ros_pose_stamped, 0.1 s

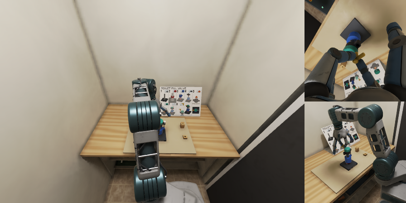R 531 30 235, 1 -19 -98, 98 -21 5, 7, tips 0 -11 156, 98 0 155, 0 15 157, -97 0 156. Base. Camera 26 147 755, 79 -15 -60, -18 -98 0
pose: {position: {x: 0.5311, y: 0.0295, z: 0.2354}, orientation: {x: 0.775, y: 0.625, z: -0.058, w: 0.076}}
gripper: {position: 0.0073}
thumb: {thumb_x: 0.0000, thumb_y: -0.0113, thumb_z: 0.1563}
index: {index_x: 0.0982, index_y: 0.0000, index_z: 0.1554}
middle: {middle_x: 0.0000, middle_y: 0.0151, middle_z: 0.1565}
ring: {ring_x: -0.0966, ring_y: 0.0000, ring_z: 0.1559}
base: {forward: 0.0000, left: 0.0000, turn_left: 0.000}

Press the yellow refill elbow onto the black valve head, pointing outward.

pose: {position: {x: 0.5323, y: 0.0331, z: 0.2210}, orientation: {x: 0.774, y: 0.626, z: -0.057, w: 0.076}}
gripper: {position: 0.0000}
thumb: {thumb_x: 0.0000, thumb_y: 0.0068, thumb_z: 0.1452}
index: {index_x: 0.0974, index_y: 0.0000, index_z: 0.1556}
middle: {middle_x: 0.0000, middle_y: -0.0159, middle_z: 0.1355}
ring: {ring_x: -0.0967, ring_y: 0.0000, ring_z: 0.1558}
base: {forward: 0.0001, left: 0.0000, turn_left: 0.000}
